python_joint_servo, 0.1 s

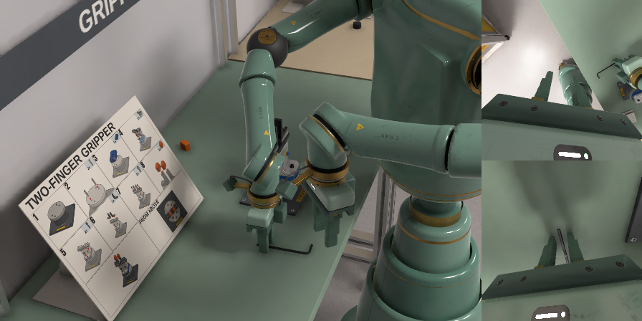R joints 83 -3 -116 66 -111 74 -90, 458 34 862, 1 -1 -100, -63 -78 0, 22. L joints 113 58 -109 110 129 -100 81, 440 290 1094, 1 0 -100, 1 -100 0, 34. Torso joints 398. Base. Camera 855 1140 1923, -25 -78 -58, -94 34 -6
right.servo_j([1.452, -0.057, -2.027, 1.150, -1.946, 1.287, -1.564])
right.gripper.move(0.022)
left.servo_j([1.976, 1.010, -1.906, 1.916, 2.247, -1.746, 1.418])
left.gripper.move(0.034)
torso.move(0.398)
base.move(0.000, 0.000, 0.000)

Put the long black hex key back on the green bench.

right.servo_j([1.478, -0.047, -2.021, 1.181, -1.940, 1.302, -1.558])
